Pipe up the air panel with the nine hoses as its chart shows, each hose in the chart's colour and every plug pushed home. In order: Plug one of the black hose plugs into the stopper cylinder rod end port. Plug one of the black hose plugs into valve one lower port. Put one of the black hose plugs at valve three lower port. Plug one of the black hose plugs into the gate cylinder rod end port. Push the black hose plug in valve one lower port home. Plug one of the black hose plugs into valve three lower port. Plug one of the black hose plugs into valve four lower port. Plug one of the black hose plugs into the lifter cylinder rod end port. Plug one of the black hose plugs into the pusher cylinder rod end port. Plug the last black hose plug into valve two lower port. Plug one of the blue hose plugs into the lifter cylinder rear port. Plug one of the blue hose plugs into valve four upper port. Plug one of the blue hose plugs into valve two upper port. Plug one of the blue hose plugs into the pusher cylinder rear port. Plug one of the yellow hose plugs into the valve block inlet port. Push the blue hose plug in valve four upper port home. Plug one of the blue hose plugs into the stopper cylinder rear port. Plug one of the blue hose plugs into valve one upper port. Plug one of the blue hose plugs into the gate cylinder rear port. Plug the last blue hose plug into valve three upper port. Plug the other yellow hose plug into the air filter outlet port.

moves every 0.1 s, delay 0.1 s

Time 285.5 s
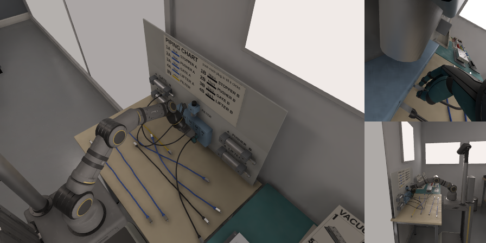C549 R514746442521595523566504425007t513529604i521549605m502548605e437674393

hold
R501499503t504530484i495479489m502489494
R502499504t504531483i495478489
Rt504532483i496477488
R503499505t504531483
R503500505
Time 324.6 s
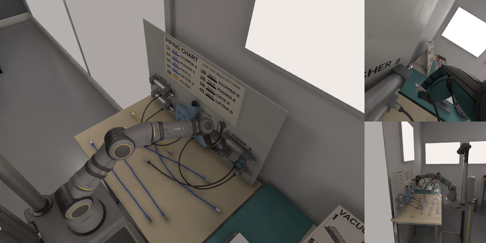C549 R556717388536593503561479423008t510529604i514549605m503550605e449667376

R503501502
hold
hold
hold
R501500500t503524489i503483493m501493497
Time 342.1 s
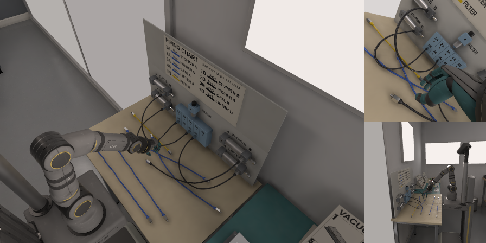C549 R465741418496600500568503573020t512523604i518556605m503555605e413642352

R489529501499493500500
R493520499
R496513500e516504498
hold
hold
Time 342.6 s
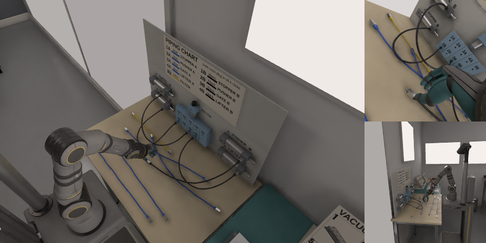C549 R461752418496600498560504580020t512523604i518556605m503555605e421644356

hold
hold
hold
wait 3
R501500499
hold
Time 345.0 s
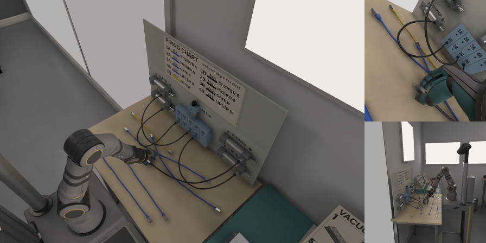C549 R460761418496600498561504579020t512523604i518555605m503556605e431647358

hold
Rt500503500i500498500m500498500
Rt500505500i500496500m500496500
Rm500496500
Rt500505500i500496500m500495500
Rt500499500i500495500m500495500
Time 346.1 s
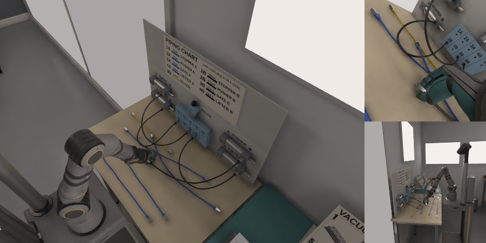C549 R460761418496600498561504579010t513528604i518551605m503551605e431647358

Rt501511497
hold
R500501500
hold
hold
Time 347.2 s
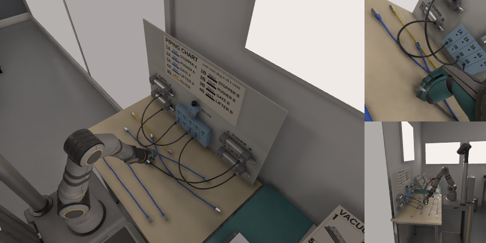C549 R460761418496600498561504579009t513528604i518550605m504551605e431647358

R501494500
R501493500
R501491500
R502491501
R502491501
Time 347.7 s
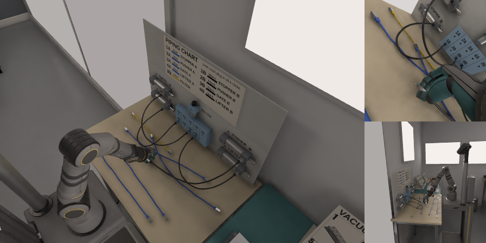C549 R460758418496600498561504579009t513528604i518550605m504551605e428646357

R502493501
R502495501
hold
hold
hold
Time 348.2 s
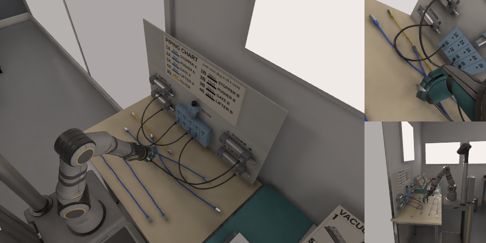C549 R461756418496600498561504579009t513528604i518550605m504551605e425645357

hold
R501497500500502500500t502519492i499490496m500494497
R501494500501504500500t503522491i499488496m500493497
R503487501502509500500t503523490i499487495m500492497
R504481502503513500500
R505477503503515500500
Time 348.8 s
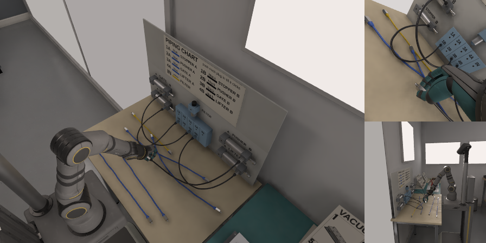C549 R461754418496600499566503575008t513529604i518550605m504551605e423644357

R504475504504516500500
R505475504504517500500
R505473504504519501500
R505473505504521501500
R505475506505522501500
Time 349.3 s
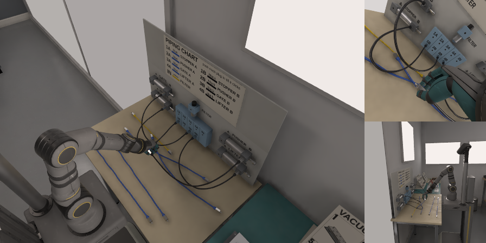C549 R464742421497600506583499556008t513530604i519550605m504551605e413642353

R506480509505523501500
R509486511506524501500
R511490513505524500500
R512493514505524500500
R512495514505523500500
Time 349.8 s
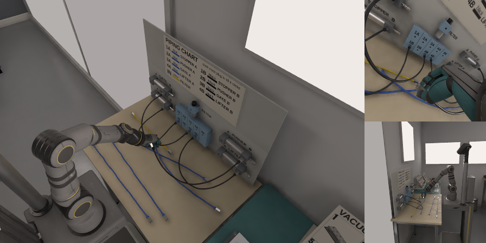C549 R466737424499599513596497529008t513530604i519550605m504551605e413642354

R512496514506523500500m500491496e507504519
R512496514506523500500
R512496514505523499500
R512496514505523499500
R512496514505523499500
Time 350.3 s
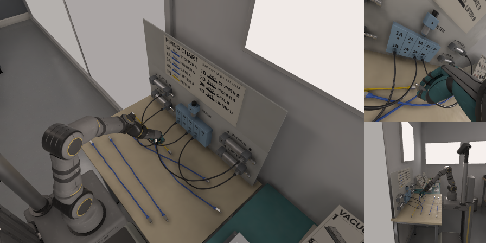C549 R471735430505598520600496497008t513530604i519550605m503550605e416644361

R512496515505524500500
R512496514506524500500
R513497514506523500500
R513498515505522500500
R514499515505522500500
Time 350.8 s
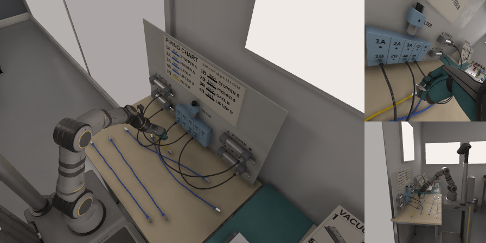C549 R476733437513596525592498462008t513530604i519550605m503550605e420648372

R515503517505521500500
R518508518505520499500
R522515521504518499500
R525520523504517500500
R527523525504516500500
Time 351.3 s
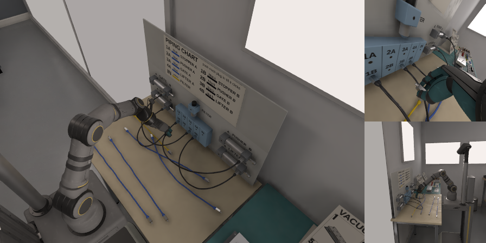C549 R483736444520595526580500440008t513530604i519550605m503550605e424654381

R528523524504514500500
R526520522503512500500
R523517519503509500500
R518513516502506499500
R515510513t502521491m501491495
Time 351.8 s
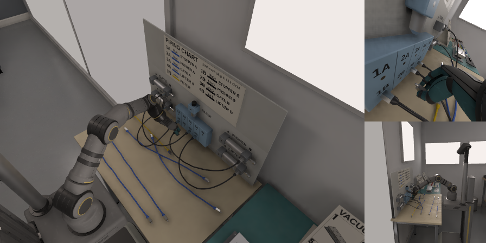C549 R494745454524594526568503426008t513530604i519550605m503551605e432671394

R513507511501502499500
R511505508
R508503506
R505501504
hold
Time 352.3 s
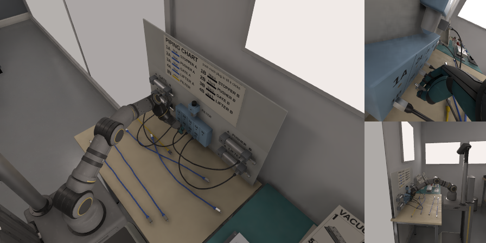C549 R497747457525593526566503425008t513530604i519550605m504551604e434677397

hold
hold
R501500499
hold
hold
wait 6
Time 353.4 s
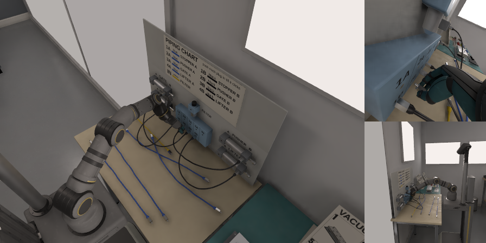C549 R498747458525593526566503425008t512530604i519550605m504551604e435678397

hold
hold
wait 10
Rt504521491
hold
hold
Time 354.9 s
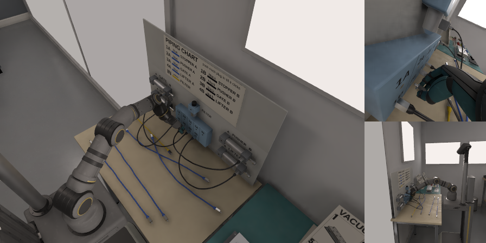C549 R498747458525593526566503425008t513530604i519550605m504551604e435678397

hold
hold
hold
hold
hold
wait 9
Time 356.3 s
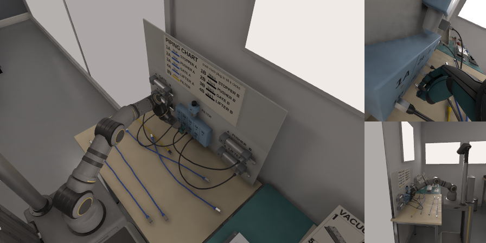C549 R498747458525593526566503425008t513529604i519550605m504550604e435678397

hold
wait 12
Rt502522491m500491497
hold
hold
hold
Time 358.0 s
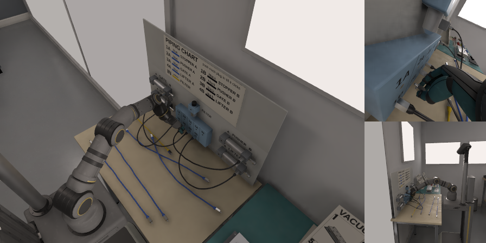C549 R498747458525593526566503425008t513529604i519550605m503550604e435678397

hold
hold
hold
hold
hold
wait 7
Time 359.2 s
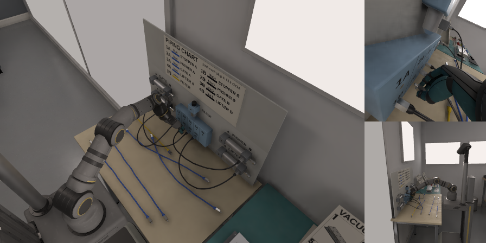C549 R498747458525593526566503425008t513529604i519550605m503550605e435678397

hold
hold
hold
hold
hold
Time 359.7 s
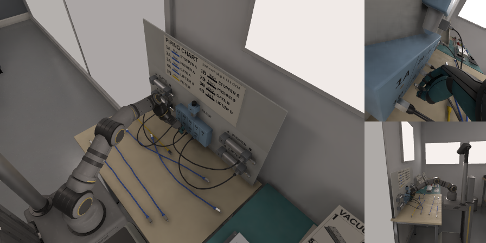C549 R498747458525593526566503425008t513529604i519550605m503550605e435678397

hold
hold
hold
hold
hold
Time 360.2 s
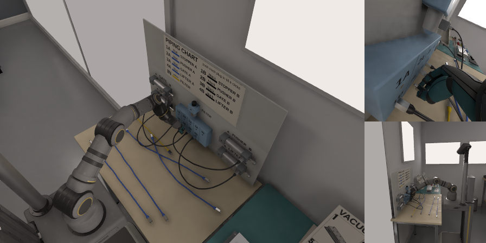C549 R498747458525593526566503425008t513530604i519550605m503551605e435678397

Rt502521491m501490495
hold
hold
hold
hold
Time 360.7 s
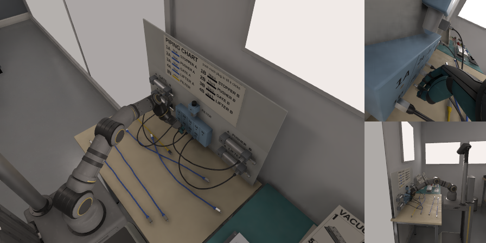C549 R498747458525593526566503425008t512530604i519550605m503551605e435678397

hold
hold
hold
hold
hold
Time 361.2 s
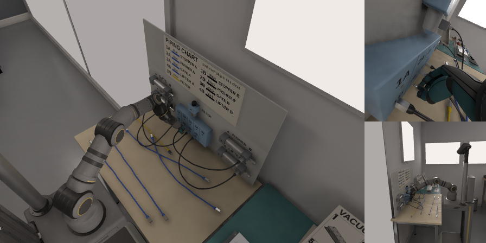C549 R498747458525593526566503425008t512530604i519550605m504551605e435678397

hold
hold
hold
hold
hold
hold
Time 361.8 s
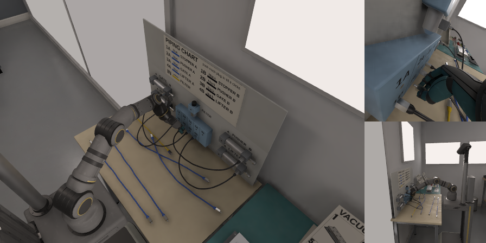C549 R498747458525593526566503425008t512530604i519550605m504551605e435678397

hold
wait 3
Rt504522491i498488496
hold
hold
hold
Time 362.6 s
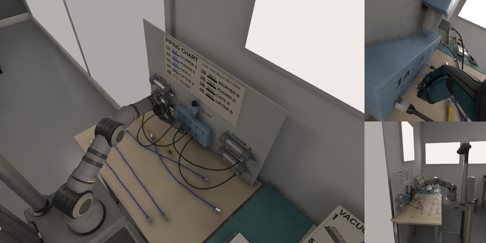C549 R498747458525593526566503425008t512530604i517550605m503550605e435678397

R500499500500500501500
hold
hold
hold
R501500499
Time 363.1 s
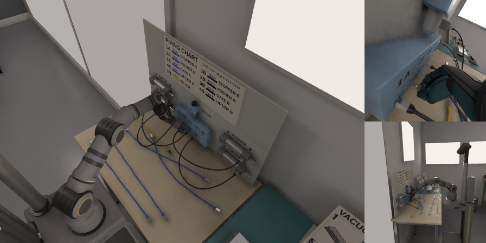C549 R498747458524593526566504425008t513530604i517550605m503550605e435678397

hold
hold
hold
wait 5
Rt502521491i500487494
hold
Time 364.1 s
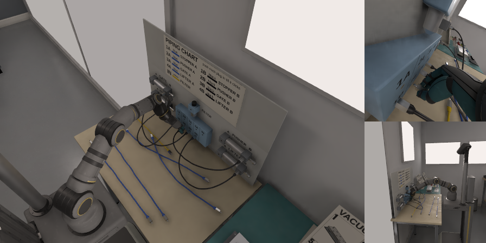C549 R498747458524593526566504425008t513530604i517551605m503550605e435678397

hold
hold
hold
hold
hold
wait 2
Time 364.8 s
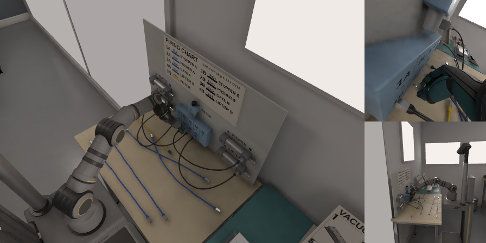C549 R498747458524593526566504425008t513530604i518550605m504550605e435678397

hold
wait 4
R501498500t502520492i499489496m500490495
R501497501
R502496501
R503497502
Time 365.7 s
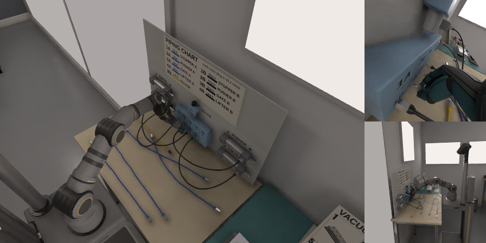C549 R498747458524593526566504425008t513530604i517550605m503550604e435678397

R503498502
R503498502500501500500t502519492i500489496
R502498502500502500500
R501498502500503500500
R500498502
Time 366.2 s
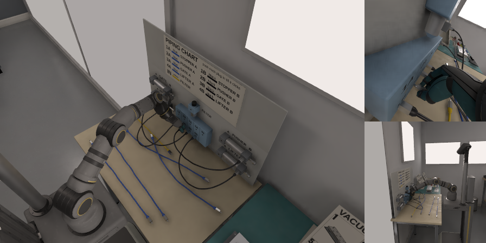C549 R499746459525593526565503424008t512530604i518550605m502550604e436680398

R500499502500502500500
hold
hold
hold
hold
